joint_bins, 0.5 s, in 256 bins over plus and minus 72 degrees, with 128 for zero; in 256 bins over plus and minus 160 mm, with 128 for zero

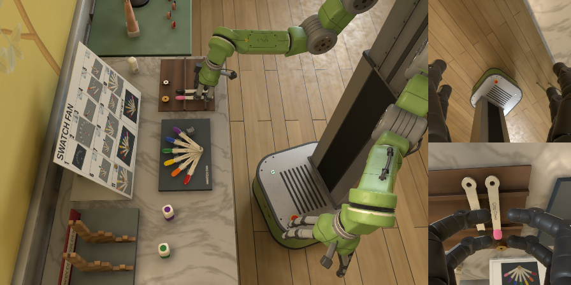R joints 7 -23 36 88 146 101 70, 468 -255 852, 29 -8 -95, 32 95 2, 16, tips 18 -16 130, 18 16 130, -18 16 131, -18 -16 131. L joints 38 -37 84 71 64 -143 150, 386 397 1014, 16 -2 -99, 61 -79 12, 126, tips 18 74 147, 18 -74 147, -18 -74 147, -18 74 147. Torso joints 790. Base. Camera 704 535 1898, -18 -48 -86, -95 32 2

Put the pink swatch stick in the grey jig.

128 128 128 127 127 130 127 32 128 128 128 128 128 128 128 128 128 128 128 128 128 128 128 128 128 128 128 255 128 128 128 128 128 128 128 128 128 128 128 128 128 128 128 128
